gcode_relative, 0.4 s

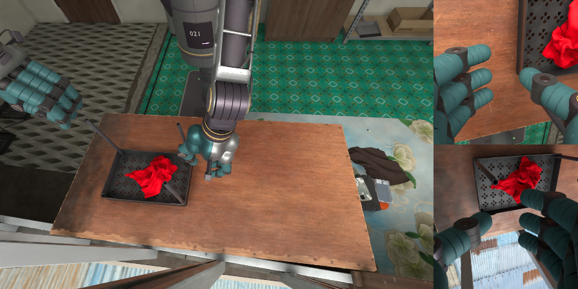R 835 -310 361, 5 32 -95, 0 95 32, 40, tips 0 -35 232, 37 32 235, 0 33 235, -37 33 235. L 864 97 144, 0 -26 -97, 0 -97 26, 40, tips 0 35 232, 37 -33 234, 0 -33 235, -37 -33 234. Camera 1143 209 803, -47 -10 -88, -10 99 -5

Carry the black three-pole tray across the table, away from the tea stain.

T1 G91 G1 X0.6 Y-0.4 Z-1.0 A0.0 B0.0 C0.0 S39.6
T2 G91 G1 X0.9 Y-1.0 Z-0.3 A0.0 B0.0 C0.0 S40.3
